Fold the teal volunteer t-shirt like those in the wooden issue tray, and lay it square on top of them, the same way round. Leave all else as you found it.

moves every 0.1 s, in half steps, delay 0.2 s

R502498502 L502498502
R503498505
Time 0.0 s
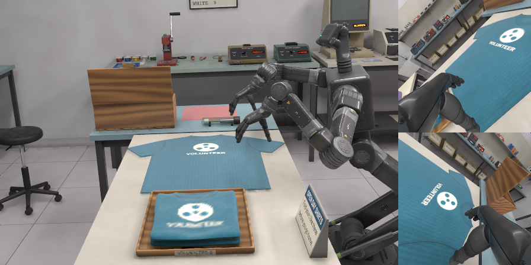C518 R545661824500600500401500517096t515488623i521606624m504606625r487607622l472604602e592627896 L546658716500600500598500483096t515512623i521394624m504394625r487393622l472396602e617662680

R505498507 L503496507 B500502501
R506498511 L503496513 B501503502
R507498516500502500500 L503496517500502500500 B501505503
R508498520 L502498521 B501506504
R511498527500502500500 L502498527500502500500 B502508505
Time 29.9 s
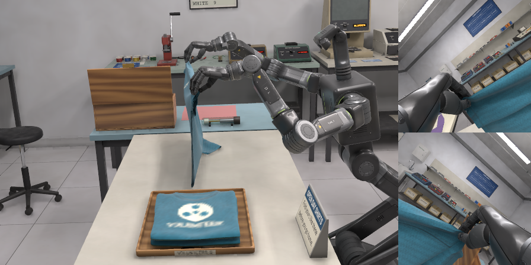C518 R480600848436577498423436498000t516537625i521551626m505553626r488547622l473549609e589621882 L490603695436577498577564503000t515462625i522448626m505450626r487453622l472451609e581639661

R492490500 L504494500500498500500
hold
hold
hold
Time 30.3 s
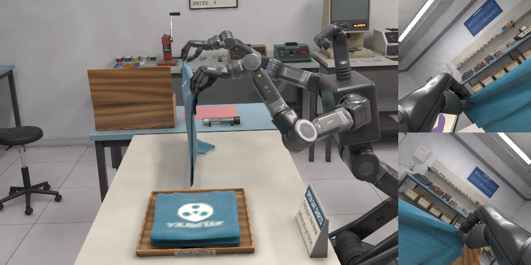C518 R477598849436577497423436497000t516537625i521551626m505553626r488547622l473549609e587620880 L491602695436577497577564503000t515462625i522448626m505450626r487453622l472451609e580639661

hold
R502498500
hold
hold
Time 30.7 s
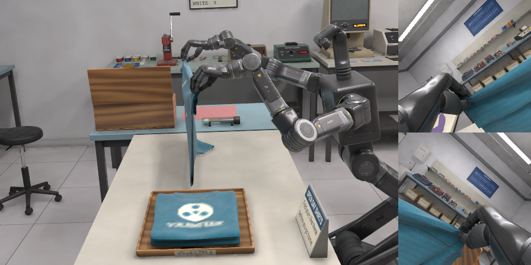C518 R477598849436577497423436497000t516537625i521551626m505553626r488547622l473549609e587620879 L491602695436577497577564503000t515462625i522448626m505450626r487453622l472451609e580639662

hold
hold
hold
hold
hold
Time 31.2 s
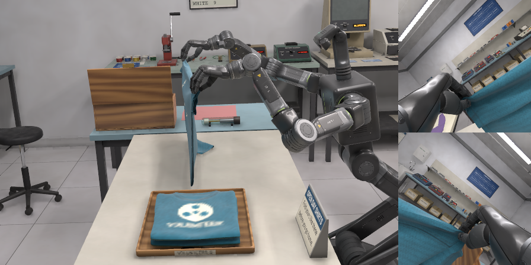C518 R477598849436577497423436497000t516537625i521551626m505553626r488547622l473549609e587620879 L491602695436577497577564503000t515462625i522448626m505450626r487453622l472451609e580639662

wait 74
R502502500 L502504500
R500510500 L500510500
R498518500 L496516500
R496522500 L492518500
R492524500 L486522500e504510498
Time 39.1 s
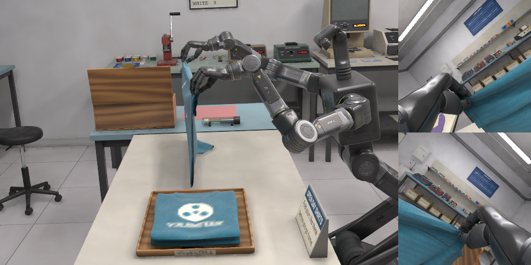C518 R477600849436577497423436497000t516537625i521551626m505553626r488547622l473549609e587620880 L490604695436577497577564503000t515462625i522448626m505450626r487453622l472451609e580639661

R488526500 L480522499
R484522501500500502500 L472516499500500502500
R480518501 L466510501500502502500
R474514501500502502500 L460508501500502502500
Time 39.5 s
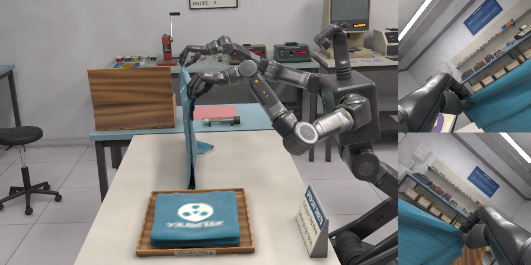C518 R475605849436577497424436497000t516537625i521551626m505553626r488547622l473549609e587622880 L487608695436577497577564504000t515462625i522448626m505450626r487453622l472451609e581641661

R472510501 L456506499500502502500
R472510501500502502500 L456508499500502504500
R474512501500502504500 L458508499
R476516501 L460510501500502504500
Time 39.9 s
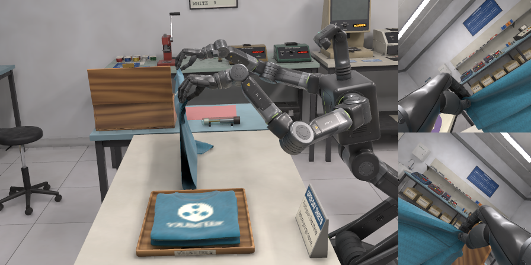C518 R469608849435576498424435498000t516537625i521551626m505553626r488547622l473549609e584624877 L478610695435576498576565502000t515462625i522448626m505450626r487453622l472451609e578642665

R478518503 L462512499
R478518503500502504500 L462516499500502504500
R478520501 L464518499
R480522501500502504500 L464522499500500504500
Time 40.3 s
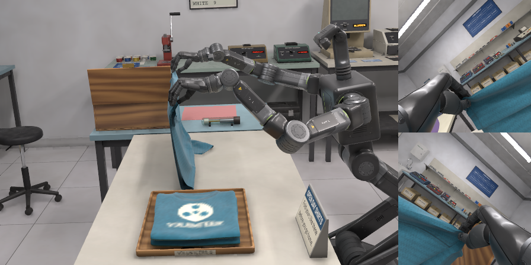C518 R464612849434575498425434498000t516537625i521551626m505553626r488547622l473549609e582625875 L469613695434575499575566502000t515462625i522448626m505450626r487453622l472451609e576642668

R480522501500502504500 L464522501498500504500
R480524501500502504500 L466524499498502506500
R482524501500502506500 L468524501500502506500
R484524501 L472524499500502506500
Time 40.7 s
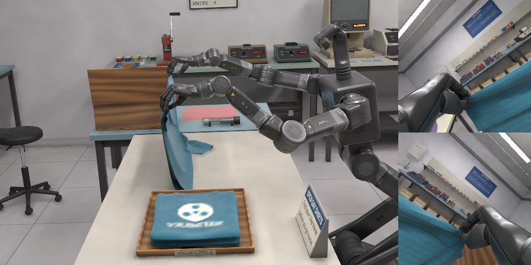C518 R459617849432573499427432499000t516537625i521551626m505553626r488547622l473549609e580627872 L461618695433574499574568501000t515462625i522448626m505450626r487453622l472451609e574643672

R488522498500502504500 L476520501
R492516500500502504500 L484514501500502504500
R496510500500502504500 L490510500
R498504500
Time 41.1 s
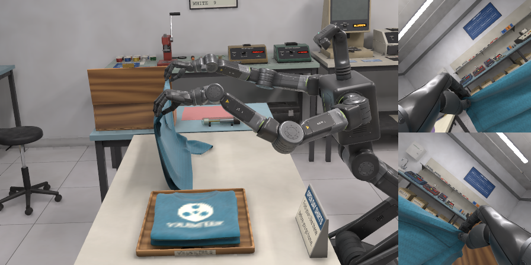C518 R455622849430571500429430500000t516537625i521551626m505553626r488547622l473549609e578630870 L455623695430572500572570500000t515462625i522448626m505450626r487453622l472451609e572644675

L500500500500500502500
hold
hold
L504496498
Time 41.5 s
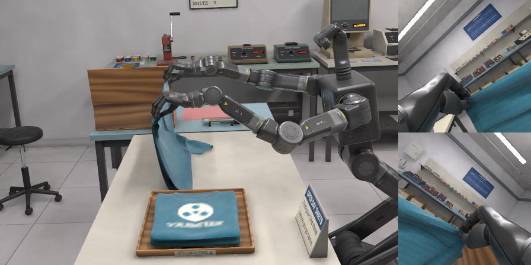C518 R454623849429571500429429501000t516537625i521551626m505553626r488547622l473549609e578631870 L454624695429571501571571499000t515462625i522448626m505450626r487453622l472451609e572645676

hold
R504496500
hold
hold
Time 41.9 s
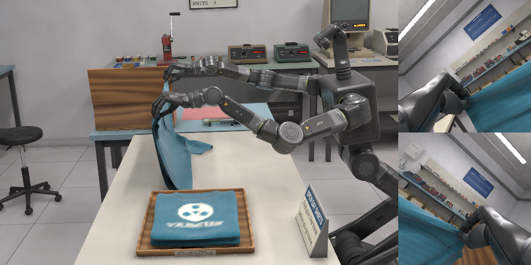C518 R454623849429571501429429501000t516537625i521551626m505553626r488547622l473549609e578631870 L454624695429571501571571499000t515462625i522448626m505450626r487453622l472451609e572645676

hold
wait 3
R500498500 L500498500
R498498500 L498498500
R492500500 L494500500
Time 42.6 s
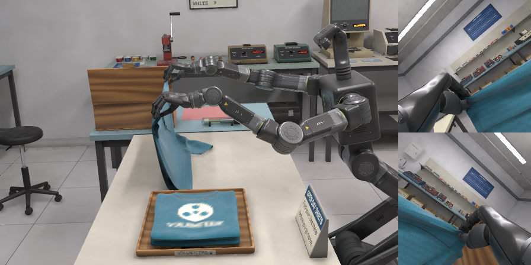C518 R454623849429571500429429501000t516537625i521551626m505553626r488547622l473549609e578631870 L454624695429571501571571499000t515462625i522448626m505450626r487453622l472451609e572645676

R488500500 L492500500
R484502499 L488502500
R484502501500500502500 L484502501500500502500
R482502501 L484504501
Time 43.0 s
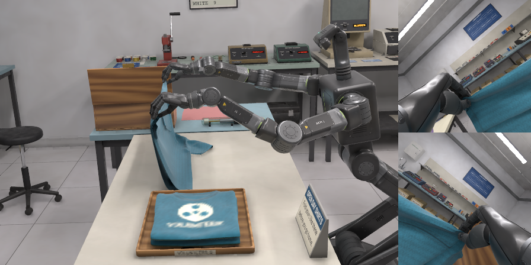C518 R452624849429571500429429501000t516537625i521551626m505553626r488547622l473549609e577631868 L452624695429571501571571499000t515462625i522448626m505450626r487453622l472451609e571644677

R480502501 L484502501
R480502499 L484502501500500502500
R482502499 L484502499
R484500501500500502500 L486504498
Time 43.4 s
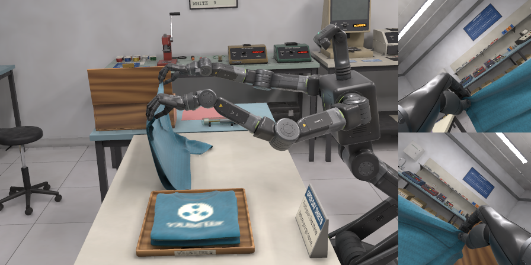C518 R447625849429570500430429501000t516537625i521551626m505553626r488547622l473549609e574630864 L448625695429570501570571499000t515462625i522448626m505450626r487453622l472451609e570643680

R488500500 L490500500
R492500500 L494500500
R496498500502502502500 L496498500500500502500
hold
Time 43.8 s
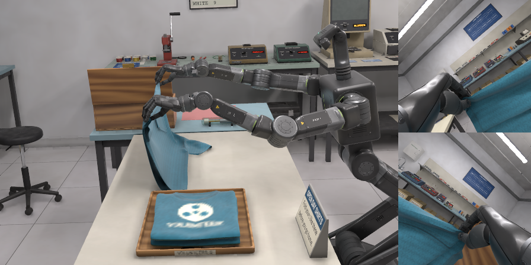C518 R444626849428570500430428501000t516537625i521551626m505553626r488547622l473549609e571628858 L445627695429570501570571499000t515461625i522448626m505450626r487453622l472451609e568641683

hold
R504498500
hold
hold
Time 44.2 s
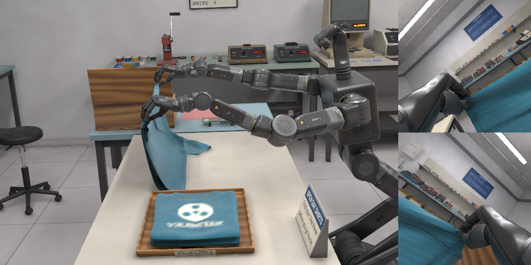C518 R443626849428569501431428501000t516537625i521551626m505553626r488547622l473549609e571628856 L444627695428569501569572499000t515461625i522448626m505450626r487453622l472451609e568640684

L504498500
hold
hold
R508496498
hold
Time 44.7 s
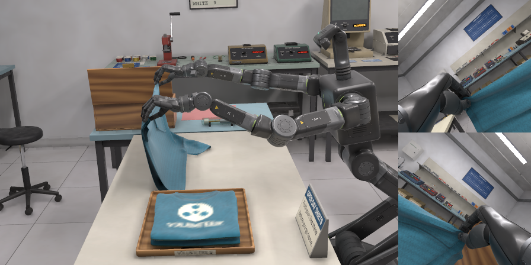C518 R442626850428569501431428501000t516537625i521551626m505553626r488547622l473549609e570628856 L444627695428569501569572499000t515461625i522448626m505450626r487453622l472451609e568640684

hold
hold
hold
hold
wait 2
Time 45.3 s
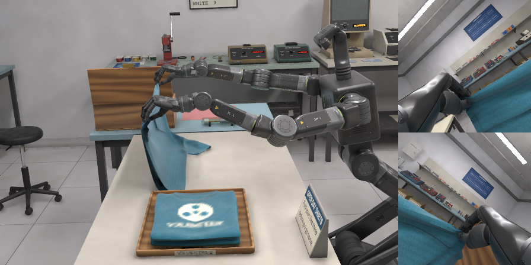C518 R443626849428569501431428501000t516537625i521551626m505553626r488547622l473549609e571628856 L444627695428569501569572499000t515461625i522448626m505450626r487453622l472451609e568640684

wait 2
R512502498 L512502502
R522506497 L520506501
R532512499 L528514499
R540514499500498498500 L534516499500500498500
R550522498 L544524499e521534463
R558526496498500498500 L552528498500500496500
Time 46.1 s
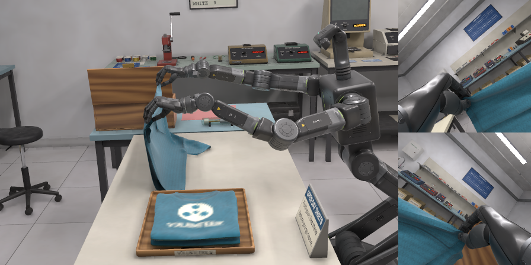C518 R446627849428569501431428501000t516537625i521551626m505553626r488547622l473549609e573630861 L447628695428569501569572499000t515461625i522448626m505450626r487453622l472451609e570644681

R560530496498500498500 L554532498
R560530496500500496500 L554530498500500496500
R558532498 L554530498
R558532498500500496500 L556530498500500496500
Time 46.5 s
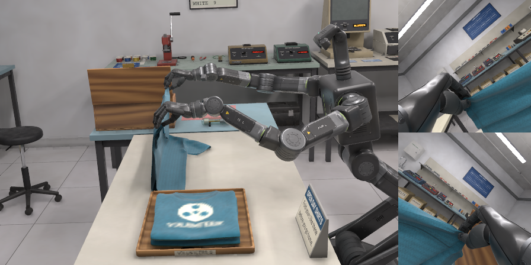C518 R456632849429570501430429501000t516537625i521551626m505553626r488547622l473549609e580637873 L456634695429571501571571499000t515461625i522448626m505450626r487453622l472451609e575652673

R558532498 L556530496
R560530498500498496500 L556528496
R560530498 L556528498500502498500
R558532498 L554530498
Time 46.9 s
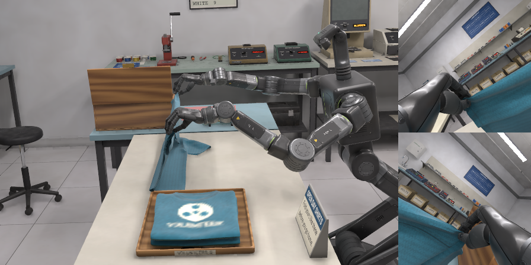C518 R467639849430572501428430501000t516537625i521551626m505553626r488547622l473549609e588642881 L467640695431572500572569499000t515461625i522448626m505450626r487453622l472451609e582659666

R554536498500500498500 L552534498500500496500
R552538498500500496500 L550538498e537520473
R550542498 L548540498
R548544498 L544542499500500498500
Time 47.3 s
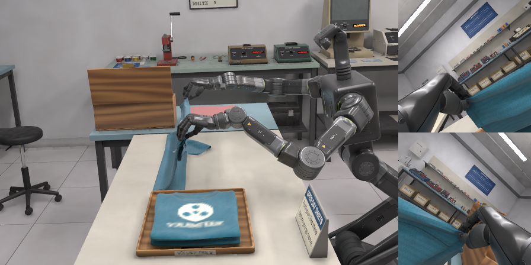C518 R478646849431573501427431501000t516537625i521551626m505553626r488547622l473549609e596646888 L477647695432573500573568499000t515461625i522448626m505450626r487453622l472451609e590665660

R540542499500500498500 L538540499
R532536499 L532534499
R524528497e516524503 L524526497
R518520499e514532500 L516518499
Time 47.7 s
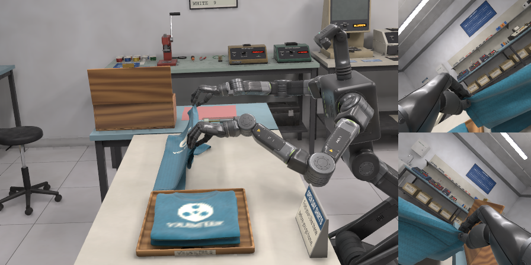C518 R488655849432574501426432501000t516537625i521551626m505553626r488547622l473549609e603649892 L486655695432574500574568499000t515461625i522448626m505450626r487453622l472451609e597669656

R512510500e506526496 L510510500
L506502500500500498500
hold
hold
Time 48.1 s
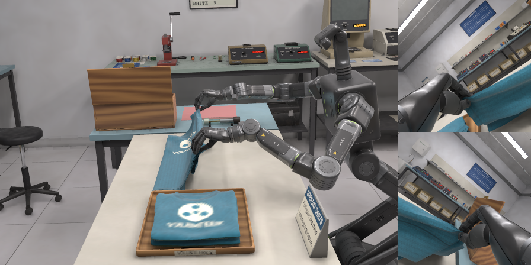C518 R491660849433574501426433501000t516537625i521551626m505553626r488547622l473549609e606654893 L489660695433574500574567499000t515461625i522448626m505450626r487453622l472451609e601672654

hold
hold
hold
R498498500 L500498498
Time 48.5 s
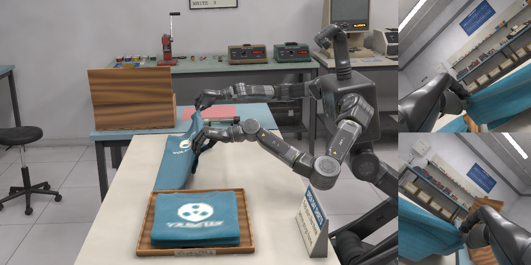C518 R491660849433574501426433501000t516537625i521551626m505553626r488547622l473549609e606654893 L489660695433574500574567499000t515461625i522448626m505450626r487453622l472451609e601671654

hold
L500498500
hold
hold
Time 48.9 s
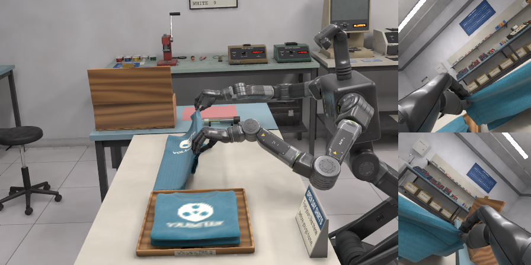C518 R491660849433574501426433501000t516537625i521551626m505553626r488547622l473549609e606654892 L489660695433574500574567499000t515461625i522448626m505450626r487453622l472451609e601671654

hold
hold
hold
hold
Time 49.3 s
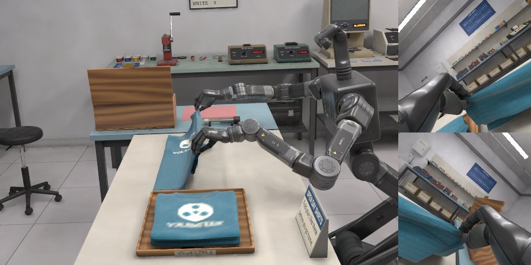C518 R491660849433574501426433501000t516537625i521551626m505553626r488547622l473549609e606654892 L489660695433574500574567499000t515461625i522448626m505450626r487453622l472451609e601671654

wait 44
R504502500e500512496 L504502500
R508508500e504528492 L506508500
R510518498500500498500e506550486 L510518500
R514522498e509566478 L514524498
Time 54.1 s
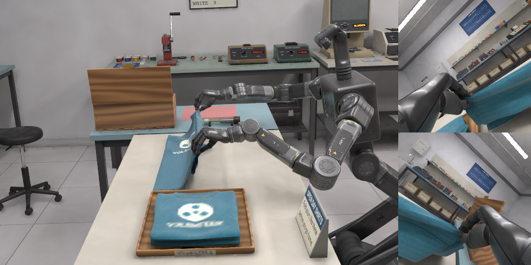C518 R491660849433574501426433501000t516537625i521551626m505553626r488547622l473549609e606655892 L489661695433574500574567499000t515462625i522448626m505450626r487453622l472451609e601671654

R518530497e513584470 L518530497500500498500
R522534499500500498500e519590461 L522532497
R526538501e523590455 L526536499500500498500
R528534499500500498500e525582453 L528534499500500498500
